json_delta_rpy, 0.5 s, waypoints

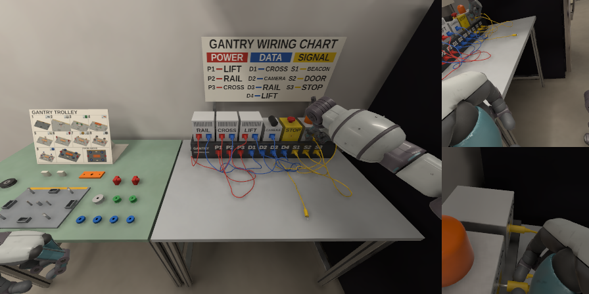R 886 -490 136, 44 12 -89, -15 -97 -20, 1, tips 22 41 133, 27 68 135, 9 56 78. L 301 409 144, -22 -14 -97, -51 86 0, 12, tips 24 -35 133, 26 -81 136, 9 -54 93. Base. Head 0 37. Camera 204 0 603, 80 0 -60, 0 -100 0

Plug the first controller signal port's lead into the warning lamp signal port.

{"right": {"position": {"x": 5.1, "y": 2.5, "z": 1.2}, "thumb": {"thumb_x": 3.0, "thumb_y": 12.0, "thumb_z": -6.0}, "index": {"index_x": 2.0, "index_y": -9.9, "index_z": -6.0}, "middle": {"middle_x": 0.0, "middle_y": 0.0, "middle_z": 0.2}}, "left": {"position": {"x": 0.1, "y": -0.1, "z": 0.0}, "thumb": {"thumb_x": -0.1, "thumb_y": -0.1, "thumb_z": 0.0}, "middle": {"middle_x": 0.0, "middle_y": 0.0, "middle_z": 0.1}}, "base": {"forward": 0.2, "left": 0.0, "turn_left": 0.0}, "head": {"pan": -0.2, "tilt": 0.0}}
